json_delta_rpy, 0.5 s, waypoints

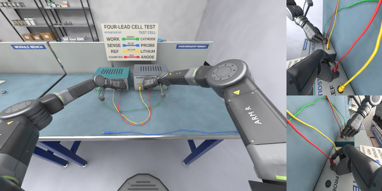R 699 -36 51, 64 -1 -77, 1 100 0, 0, tips 14 37 124, 24 57 126, 7 45 62, -10 43 56, -22 42 51. L 694 165 49, 69 1 -72, -1 100 0, 13, tips 14 -27 125, 15 -67 126, 6 -43 74, -10 -40 66, -22 -40 60. Base. Head 0 40. Camera 105 0 522, 73 0 -68, 0 -100 0

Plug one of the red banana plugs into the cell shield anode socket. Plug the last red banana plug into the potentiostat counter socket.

{"right": {"position": {"x": -1.5, "y": 1.8, "z": -0.7}, "rotation": {"roll": 0.0, "pitch": 0.2, "yaw": 0.4}, "thumb": {"thumb_x": 1.8, "thumb_y": 6.4, "thumb_z": -2.3}, "index": {"index_x": -5.8, "index_y": -6.2, "index_z": -3.1}, "middle": {"middle_x": 0.0, "middle_y": 0.0, "middle_z": -0.1}, "ring": {"ring_x": -0.1, "ring_y": 0.3, "ring_z": -0.2}, "little": {"little_x": 0.6, "little_y": -0.9, "little_z": 0.6}}, "left": {"position": {"x": 0.2, "y": -0.1, "z": -0.2}, "grip": 0.05, "thumb": {"thumb_x": 0.5, "thumb_y": -6.5, "thumb_z": 0.0}, "index": {"index_x": 0.5, "index_y": 5.5, "index_z": 0.0}, "middle": {"middle_x": -0.1, "middle_y": 0.0, "middle_z": -0.1}, "ring": {"ring_x": 0.0, "ring_y": 0.0, "ring_z": 0.1}, "little": {"little_x": 0.2, "little_y": 0.0, "little_z": 0.1}}, "base": {"forward": -0.1, "left": 0.1, "turn_left": 0.0}}
